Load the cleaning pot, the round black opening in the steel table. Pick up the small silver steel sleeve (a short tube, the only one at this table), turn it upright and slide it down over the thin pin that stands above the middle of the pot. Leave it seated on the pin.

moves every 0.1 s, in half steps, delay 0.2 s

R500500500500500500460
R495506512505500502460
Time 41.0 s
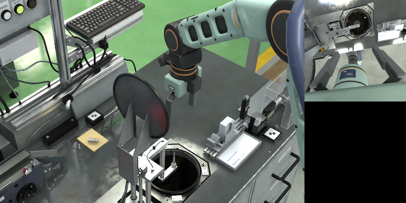C542 R520702464500600500566500575080e561591396

R487518530514500504460
R478536555525498509500
R467554577538496511460
R463564591545494512500
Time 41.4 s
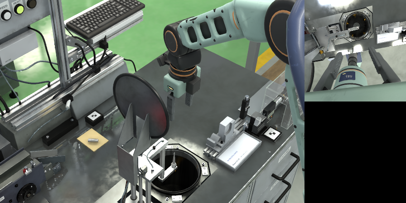C542 R519704467499600504566498575048e561592396

R460568597550492512500
R462570598550490512500
R464576597550486512500
R461584592544478510500
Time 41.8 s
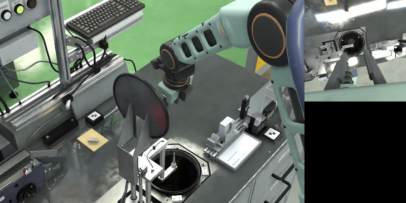C542 R513714481492596527564484575026e556595401

R454596587538468507500
R439602576523460505500
R424606562506456503500
R405602547492454502500
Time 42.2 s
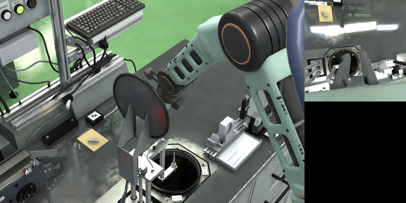C542 R506728495483587547556469577021e546604409

R391594534480454502500
R380586527474454503500
R374578523471458505500
R372572520469460506500
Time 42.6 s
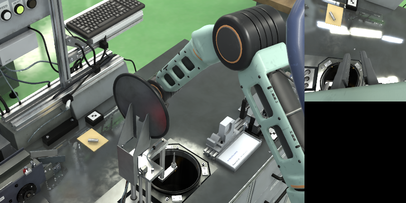C542 R491745503472589537535474590021e547619428

R370568516466460505500
R383564511469466506500
R403556510475474504500
R429546507484484504500
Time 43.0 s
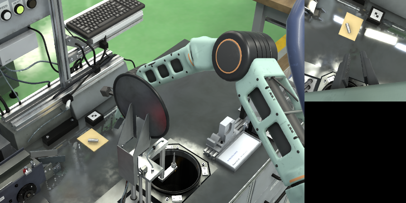C542 R470757506465593514513491599021e550643446

R450536504
R471526502
hold
hold
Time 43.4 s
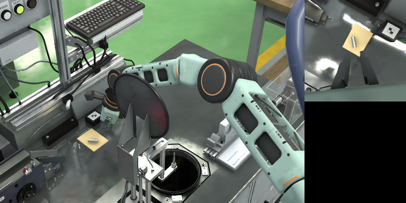C542 R458765507463593502504500600021e544665450

hold
R498504501
R486524499500502500500
R474544498500504500500
R470556498
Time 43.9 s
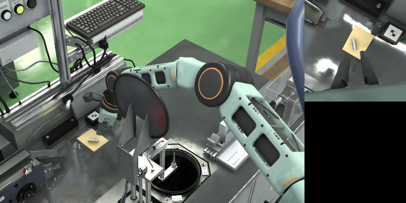C542 R457766507462593502504500600021e542668450

R472554499
R480542502
R486532499
R490522499
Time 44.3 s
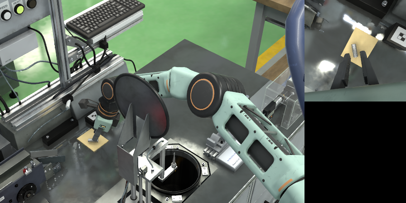C542 R453775507463593502506500600021e537678448

R495512498
R497506499
hold
hold
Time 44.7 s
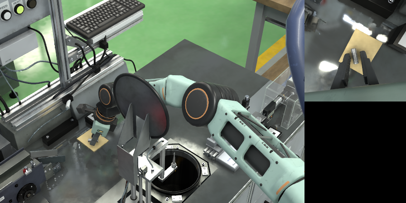C542 R451778507463593502506500600021e536681448

R500500500
hold
R500500500500500500490
R500500500500500500490
R500500500500500500490
hold
R500500500500500500486
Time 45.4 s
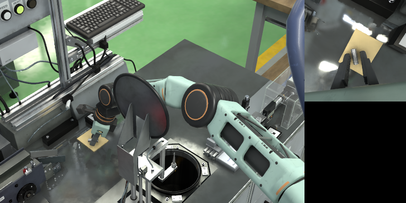C542 R451778507463593502506500600020e536681448

hold
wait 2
R502490499497504499500
R504476495493508499500
R516458491483516498500
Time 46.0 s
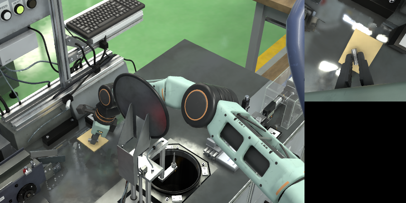C542 R451779507463593502506500600012e536681448

R534444484475524496500
R554438478467530493500
R569438472462534493500
R564450475467528493500
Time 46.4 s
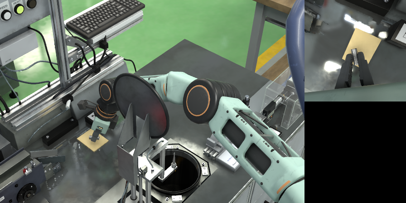C542 R453774506464593498513507599012e537677448

R542470482
R519486489489508497500
hold
hold
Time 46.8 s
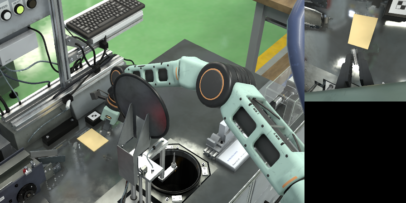C542 R463765502466593487530524592012e545667451

hold
R524486489486510496500
R545474478473518492500
R562466471462526489500
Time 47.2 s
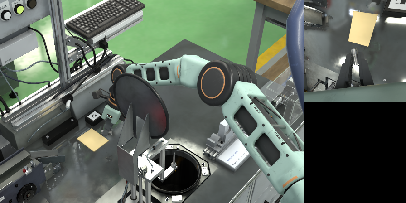C542 R463765502466593486531525592012e545667451

R564464467458528486500
R561468467459528484500
R558468464458526482500
R556470465459526479500
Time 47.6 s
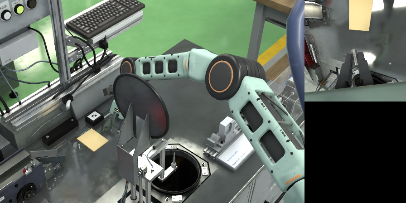C542 R472760497469591473545539580012e549664452

R554470466459524479500
R553472467458524477500
R553474467460524476500
R554474466459524475500
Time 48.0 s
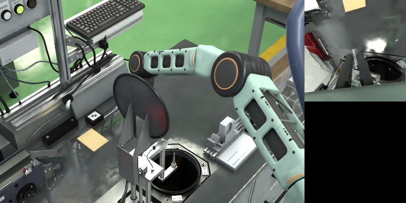C542 R481756492474586457560549563012e552663453

R557476467461524474500
R559476466461524474500
R559476466462524473500
R560476468462524473500
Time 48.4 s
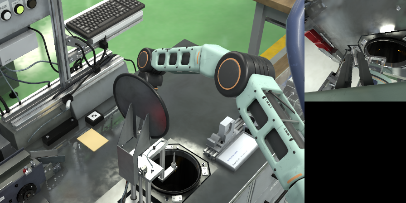C542 R490752487479578442575551542012e554664454

R561476469463524470500
R559478470463524470500
R556478469463524470500
R555480472463524470500
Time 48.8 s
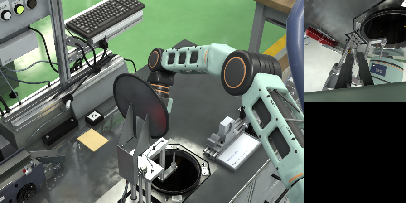C542 R501748481481567428588544518012e559663455

R554480473465524469500e536504508
R549482473465526469500e533502507
R545484473467526468500e527502508
R537486475467526468500e523504505
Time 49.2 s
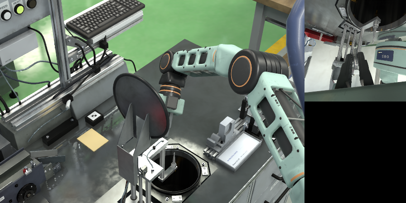C542 R510745476481555418596529497012e564664457

R531490477468524470500
R522496481471522472500
R514500483476518477500
R506504485482514483500
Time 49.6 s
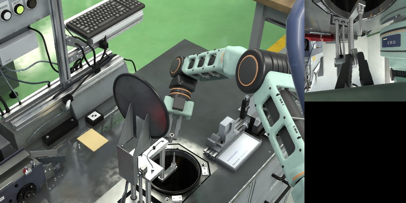C542 R515743473478543413597510480012e568664457

R502504487487510489500
hold
hold
hold
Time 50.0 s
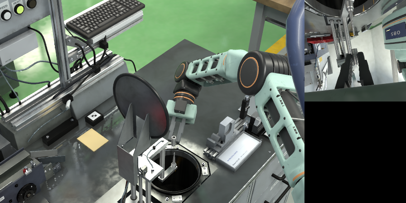C542 R516744471475538411596501474012e568666458

R500500500
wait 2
R503514496
R505528493
R505534493
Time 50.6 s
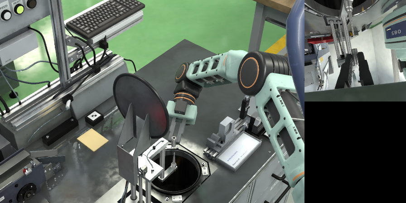C542 R516744471475537411596500473012e568666458

R504530495
R503522496
R501520497
R500518500
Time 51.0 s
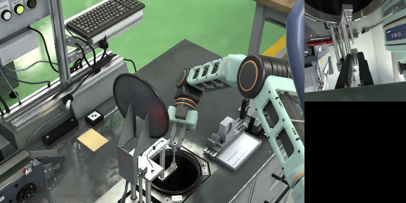C542 R517749470475537411596500473012e568669458

R500522500
R500528500
R502536499
R502540499
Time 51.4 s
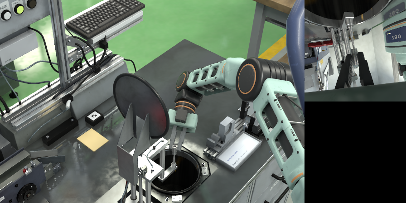C542 R517753470475537411596500473012e568672459

R500540500
R499538498
R500530500502500499500
R502522499
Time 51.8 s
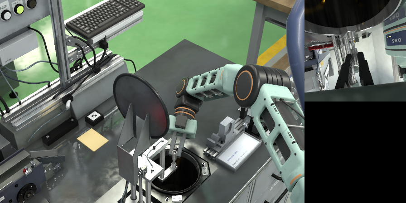C542 R517759470475537411596500473012e567676459

R502516499
hold
R500504500
hold
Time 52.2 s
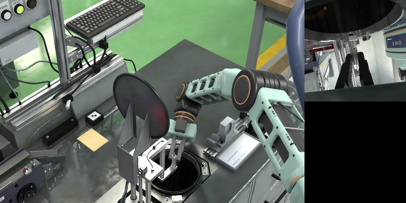C542 R517762470475538411596500473012e566680459

hold
R500504500500500500526
hold
hold
hold
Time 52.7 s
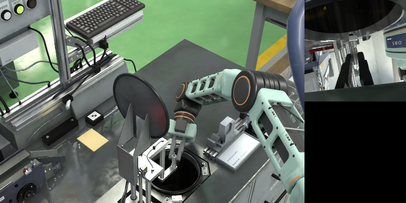C542 R517762470475537411596500473012e566680459

hold
hold
R502494508
R508488523
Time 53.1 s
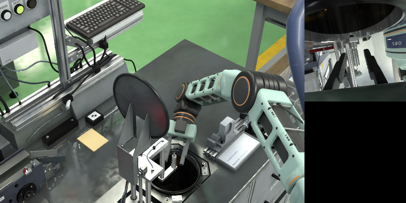C542 R517763470475537411596500473038e566681459

R513476545504500498500
R520462566511500496500
R524446585521500493500
R527428595530500493500
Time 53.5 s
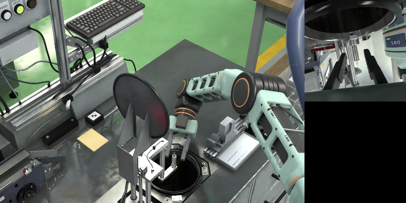C542 R518761474475538411596500473038e566682459

R526422590532500492500
R522428574529500491500
R516446550521500493500
R508468527
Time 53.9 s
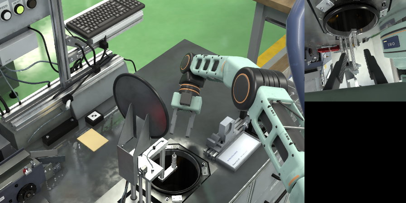C542 R522750489477553418596500473038e566678459

hold
hold
hold
hold
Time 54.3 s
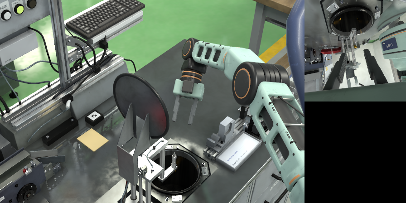C542 R524745494478559422596500473038e566674458

hold
hold
hold
hold
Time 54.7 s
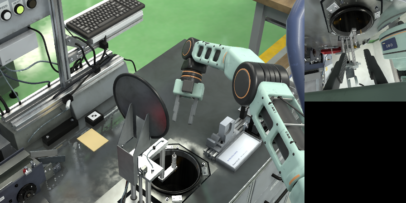C542 R524745494478559422596500473038e566674458

hold
hold
hold
hold
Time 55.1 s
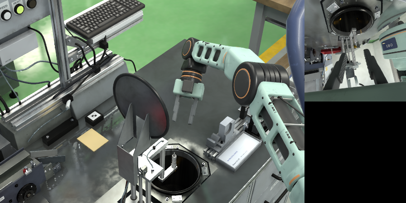C542 R523745494478559422596500473038e566674458

done
